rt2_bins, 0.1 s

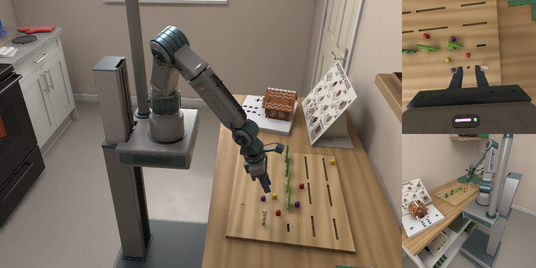R 464 -302 150, 38 -2 -93, -6 -100 -1, 28. Base. Camera 359 -1272 984, -10 83 -55, 99 11 -1

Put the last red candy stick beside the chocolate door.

0 128 118 119 128 128 128 190 128 128 128
